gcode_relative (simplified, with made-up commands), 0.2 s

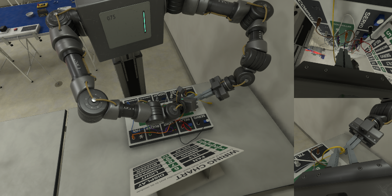R 431 225 188, -32 90 -30, 72 44 54, 27. L 436 255 168, -22 -73 -64, 96 -28 -1, 2. Base. Camera 774 -129 831, -55 15 -82, 36 93 -6

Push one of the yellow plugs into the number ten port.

T1 G91 G1 X0.0 Y0.0 Z0.0 A0.0 B0.0 C0.0 S0.0
T2 G91 G1 X0.0 Y0.0 Z0.0 A0.0 B0.0 C0.0 S0.0
